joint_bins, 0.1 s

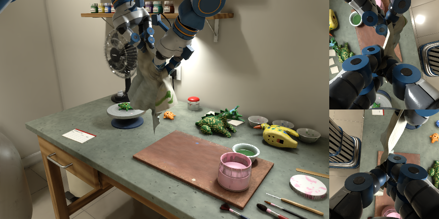R joints 9 31 -25 78 31 82 -40, 498 -310 349, 7 62 -78, 100 0 9, 0, tips 0 -3 115, 18 7 119, -18 9 120. L joints -19 58 40 61 -35 62 42, 511 -231 398, 10 -47 -88, -96 17 -20, 0, tips 0 4 116, 16 -9 120, -17 -8 120. Torso joints 252. Camera -23 -741 491, 72 59 -37, 63 -78 -1

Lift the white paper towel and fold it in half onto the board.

128 128 128 127 129 129 128 0 128 128 128 128 128 128 128 128 128 125 129 127 124 127 132 128 0 128 128 128 128 128 128 128 128 128 128
